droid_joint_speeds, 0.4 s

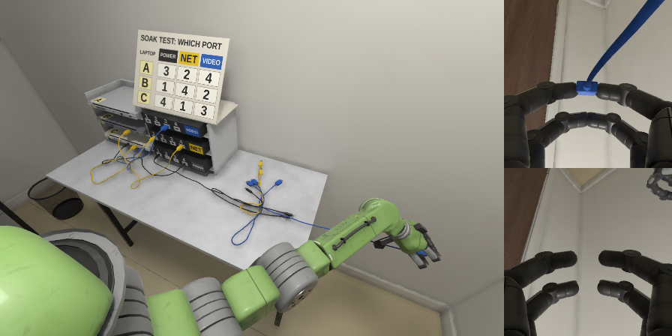R joints 22 -6 77 82 57 -155 -18, 511 -408 1103, 50 -36 -79, 57 82 -1, 20, tips 18 -18 131, 18 18 130, -18 18 131, -18 -18 131. L joints -33 34 32 26 53 -62 -122, 628 -300 885, 27 -74 -61, 94 35 0, 15, tips 19 14 130, 18 -17 130, -18 -5 132, -18 5 131. Torso joints 649. Base. Head 25 41. Camera 111 35 1504, 68 32 -66, 42 -91 0

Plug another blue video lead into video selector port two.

[0.00, 0.00, 0.00, 0.00, 0.00, 0.00, 0.00, 0.83, 0.000, 0.000, 0.000, 0.000, 0.000, 0.000, 0.000, 0.000, 0.000, 0.000, 0.000, 0.000, 0.00, 0.00, 0.00, 0.00, 0.00, 0.00, 0.00, 1.00, 0.000, 0.000, 0.000, 0.000, 0.000, 0.000, 0.000, 0.000, 0.000, 0.000, 0.000, 0.000, 0.000, 0.000, 0.001, 0.000, 0.00, 0.00]
